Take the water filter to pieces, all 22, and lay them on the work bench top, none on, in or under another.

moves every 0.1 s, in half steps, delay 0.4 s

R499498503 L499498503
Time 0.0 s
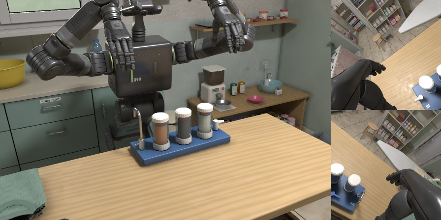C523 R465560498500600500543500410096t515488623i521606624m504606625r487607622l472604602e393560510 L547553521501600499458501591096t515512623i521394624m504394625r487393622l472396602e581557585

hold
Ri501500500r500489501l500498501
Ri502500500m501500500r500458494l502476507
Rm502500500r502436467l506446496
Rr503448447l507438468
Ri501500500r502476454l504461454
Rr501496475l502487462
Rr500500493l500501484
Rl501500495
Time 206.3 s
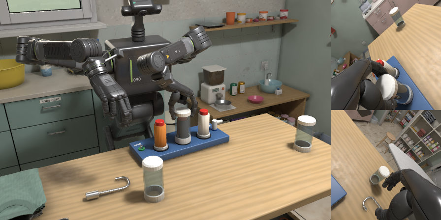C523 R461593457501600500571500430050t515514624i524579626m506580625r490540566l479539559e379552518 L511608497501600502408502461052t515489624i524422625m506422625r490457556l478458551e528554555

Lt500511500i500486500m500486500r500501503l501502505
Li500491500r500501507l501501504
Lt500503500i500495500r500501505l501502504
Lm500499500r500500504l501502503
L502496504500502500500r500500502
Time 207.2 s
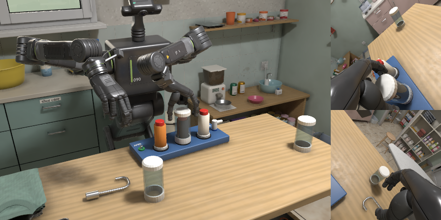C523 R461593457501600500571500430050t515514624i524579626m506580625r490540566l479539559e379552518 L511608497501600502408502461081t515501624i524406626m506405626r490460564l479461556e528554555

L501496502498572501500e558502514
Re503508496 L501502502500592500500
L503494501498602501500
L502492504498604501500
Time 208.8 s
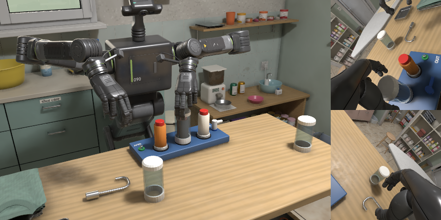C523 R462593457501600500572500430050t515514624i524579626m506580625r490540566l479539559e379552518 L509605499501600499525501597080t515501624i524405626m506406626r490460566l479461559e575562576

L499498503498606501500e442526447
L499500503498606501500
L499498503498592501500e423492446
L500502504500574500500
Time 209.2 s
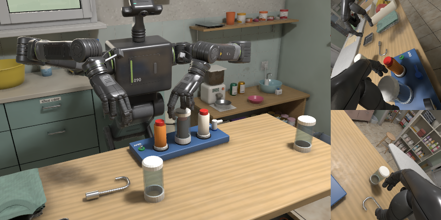C523 R461593457501600500571500430050t515514624i524579626m506580625r490540566l479539559e379552518 L510605499500600499579501561080t515501624i524405626m506406626r490460566l479461559e575572573

L502506504499554498500
L502520504499542498500
L502520504500528500500
L502512504
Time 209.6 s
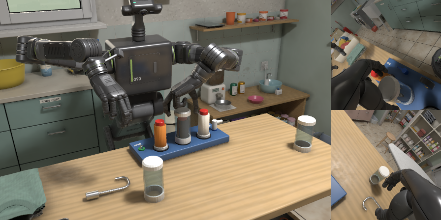C523 R461593457501600500571500430050t515514624i524579626m506580625r490540566l479539559e379551519 L511605499498600499600502495080t515501624i524405626m506406626r490460566l479461559e562575562

hold
Lt500499500
Lt500495500i500504500m500505500
hold
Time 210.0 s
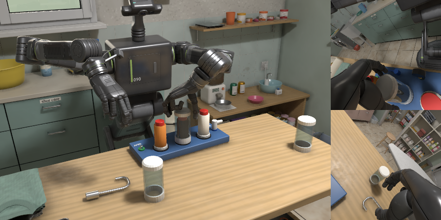C523 R461593457501600500571500430050t515514624i524579626m506580625r490540566l479539559e379551519 L511608499497600500593502465080t515501624i524405626m506406626r490460566l479461559e553576557

Lt500495500i500504500m500505500
Lt500495500i500504500m500505500
Lt500495500i500504500m500505500
Lt500495500i500504500m500505500
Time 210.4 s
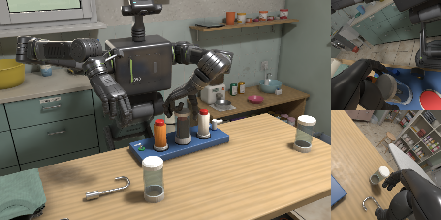C523 R461593457501600500572500430050t515514624i524579626m506580625r490540566l479539559e379551519 L511608499497600500593502464076t515498624i524407626m506408626r490460566l479461559e552576557

Lt500495500i500504500m500505500
Lt500496500i500504500m500505500
Lt500496500i500504500m500505500
Lt500501500i500505500m500505500
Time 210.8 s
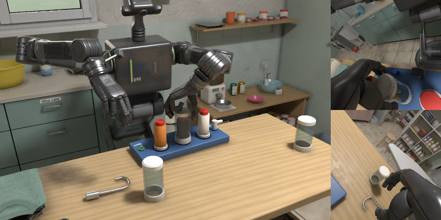C523 R461593457501600500571500430050t515514624i524579626m506580625r490540566l479539559e379551519 L511608499497600500593502464064t515493624i524412626m506414626r490460566l479461559e552576557

Li500505500m500506500
Li500505500m500501500
Li500505500
Li500505500
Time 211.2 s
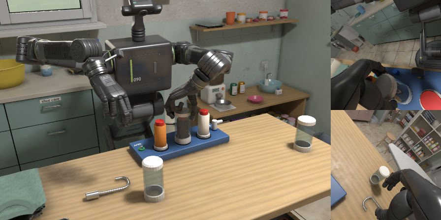C523 R461593457501600500571500430050t515514624i524579626m506580625r490540566l479539559e379551519 L511608499497600500593502464055t515489624i524418626m506420626r490460566l479461559e552576557

Lt500491500m500506499
Lt501478497i499510498m500512497r500500498l500500498
Lt502466493i498516497m500517495r500500497
Lt502465492i498518496m500517494l501500497
Lt503465491i498520496m500519494r500500497
L502496504499494498500r500500497l501499498
L501496502499484498500l501499498
L501496502500470500500r500500497l500500498
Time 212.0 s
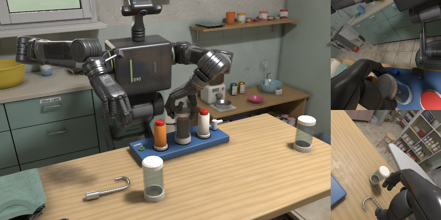C523 R461593457501600500571500430050t515514624i524579626m506580625r490540566l479539559e379551519 L511608499497600500593502464050t515488624i524423625m506423625r490460564l479461558e552576557

L502496504500456500500l500500498e546500525
L502494504500446500500
L501494502500444500500i497519496m499519494r500499497l500499498
L501494502498444501500
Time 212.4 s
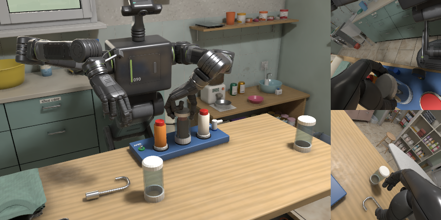C523 R461593457501600500571500430050t515514624i524579626m506580625r490540566l479539559e379551519 L511608499498600500596502470049t515487624i525423625m507423625r490460561l479460555e554576558

L501494502498444501500
L501494502498444501500e538486532
L501494502500446500500t503465491r500499499l500499499
L501494502500446500500
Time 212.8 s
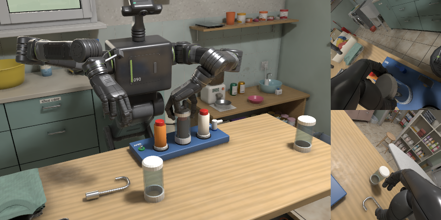C523 R461593457501600500571500430050t515514624i524579626m506580625r490540566l479539559e379552519 L510608499499600500600501506049t515487624i525423625m506423625r490459558l479460552e564576563

L501494502500446500500
L501494502500446500500e520470523
L502494504500444500500
L502494504500444500500
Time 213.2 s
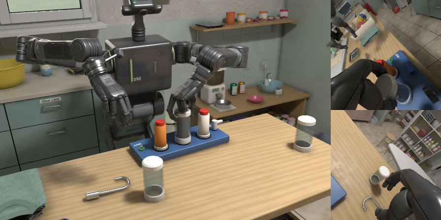C523 R461593457501600500572500430050t515514624i524579626m506580625r490540566l479539559e379551519 L510608499499600499590502543049t515487624i524423625m506423625r490458556l478459551e572574570

L502494504500444500500
L499494503500446500500
L499494503500446500500
L499494503500446500500e486460499
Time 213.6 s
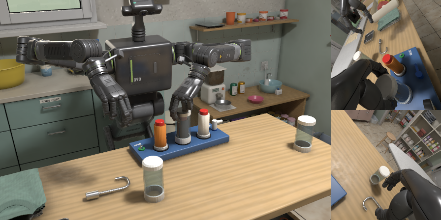C523 R461593457501600500571500430050t515514624i524579626m506580625r490540566l479539559e379552519 L510608498499600499567501574049t515487624i524423625m506423625r490458556l478458551e576569574

L501494502500444500500
L502494504500444500500
L502494504500444500500
L502494504500444500500
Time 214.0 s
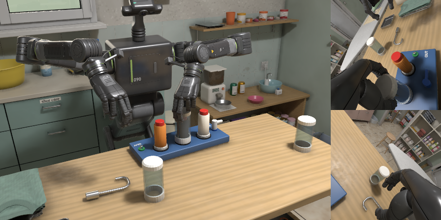C523 R461593457501600500571500430050t515514624i524579626m506580625r490540566l479539559e379552519 L510608498500600498535502594049t515488624i524423625m506424625r490458556l478458551e576563576

L503494501500444500500
L503494501500444500500e461474478
L503496501502446499500
L501496502502446499500
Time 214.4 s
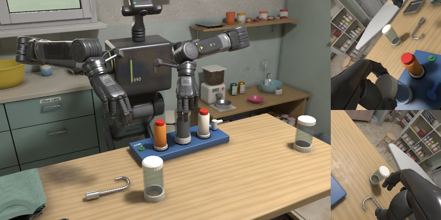C523 R461593457501600500571500430050t515514624i524579626m506580625r490540566l479539559e379552519 L510608498500600498497502600049t515488624i524423625m506424625r490458556l478458551e572556575

L501496502500444500500
L502496504500444500500e453486476
L502496504500444500500
L502496504502444499500
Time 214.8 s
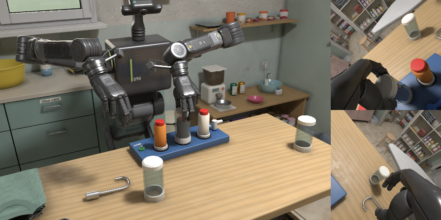C523 R461593457501600500572500430050t515514624i524579626m506580625r490540566l479539559e379551519 L510608497501600499461501592049t515488624i524424625m506424625r490458556l478458551e565552571

L502496504502446499500
L502496504500446500500
L502496504500444500500e454502477
Re502502499 L504496503500444500500
